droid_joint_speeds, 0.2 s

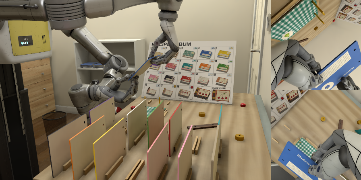R joints 84 20 -59 70 89 -101 61, 641 48 1080, -71 0 -71, 70 12 -70, 1, tips 17 40 135, 25 58 136, 7 57 135, -11 54 132. L joints 44 19 -92 94 -52 -101 -79, 573 8 1012, 71 2 71, -70 -13 70, 0, tips 17 -42 134, 25 -57 136, 7 -56 134, -12 -53 131. Torso joints 773. Base. Camera 912 -821 1198, -36 90 -25, 93 36 -4

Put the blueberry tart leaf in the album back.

[0.05, 0.09, 0.03, -0.05, -0.04, -0.01, -0.13, 0.98, -0.002, -0.007, -0.003, -0.005, 0.007, 0.001, 0.000, 0.007, 0.000, 0.000, 0.007, 0.001, 0.00, 0.00, 0.00, 0.00, 0.00, 0.00, 0.00, 1.00, 0.000, 0.000, 0.000, 0.000, 0.000, 0.000, 0.000, 0.000, 0.000, 0.000, 0.000, 0.000, 0.000, 0.000, 0.000, 0.00]
